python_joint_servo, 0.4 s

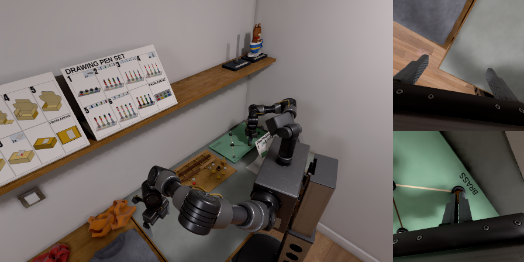R joints 115 83 -128 108 -76 -1 65, 357 -569 49, 0 0 -100, -74 67 1, 4. L joints -22 138 21 108 -65 38 135, 446 448 310, 0 0 -100, 0 -100 0, 110. Torso joints 674. Base. Camera 7 826 1201, 42 -69 -59, -87 -49 -4
right.servo_j([2.008, 1.454, -2.241, 1.881, -1.334, -0.020, 1.138])
right.gripper.move(0.004)
left.servo_j([-0.378, 2.412, 0.364, 1.887, -1.131, 0.668, 2.364])
left.gripper.move(0.110)
torso.move(0.674)
base.move(0.000, 0.000, 0.000)

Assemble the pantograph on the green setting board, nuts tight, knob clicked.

right.servo_j([1.998, 1.453, -2.242, 1.878, -1.324, -0.023, 1.136])
right.gripper.move(0.000)
